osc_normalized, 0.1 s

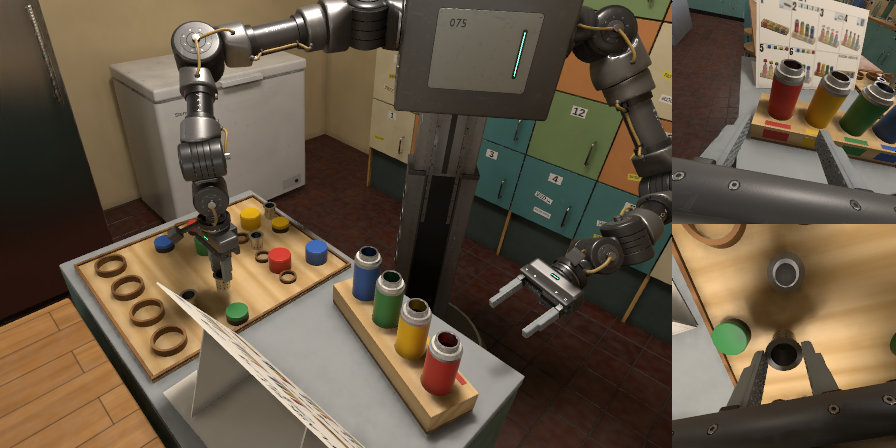R 414 -541 851, 0 0 -100, -65 -76 0, 40. L 544 71 931, 52 -77 -37, -83 -56 0, 74. Base. Camera 1185 -211 1550, -82 -7 -57, -11 99 3

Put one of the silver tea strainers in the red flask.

[-0.001, 0.000, 0.010, 0.000, 0.000, 0.000, 0.45, 0.000, 0.000, 0.000, 0.000, 0.000, 0.000, -0.35, 0.000, 0.000, 0.000]
